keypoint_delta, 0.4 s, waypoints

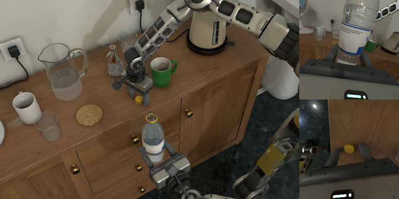R -82 991 820, 0 100 0, -77 0 64, 60. L -28 872 532, -52 0 86, 86 0 52, 60. Camera 1008, -3 77 63, 100 4 0

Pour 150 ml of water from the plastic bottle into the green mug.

R507452467531499475469499526 L500499500496500497506500503
